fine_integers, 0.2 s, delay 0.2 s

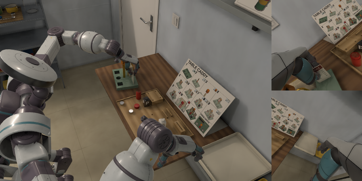R 675 -496 337, 0 0 -100, 100 0 0, 119, tips 21 -14 152, 30 130 154, 6 130 155. L 732 360 110, 5 0 -100, -100 2 -5, 0, tips 21 -48 153, 34 -66 154, 8 -68 154. Camera 386 -908 1122, 21 71 -67, 96 -28 0
67497,-49647,33705,-22219,-22210,-1,11900,2138,-1356,15192,2992,12958,15360,578,13025,15451,73208,35955,10992,-21743,22088,-552,0,2120,-4825,15253,3372,-6602,15439,838,-6751,15380

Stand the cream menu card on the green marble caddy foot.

67549,-49668,33675,-22215,-22204,2,11900,2126,-1344,15195,2996,12954,15362,572,13023,15453,73193,35995,9990,-21740,22094,-547,0,2260,-6097,14809,3206,-5885,15171,882,-6343,15159
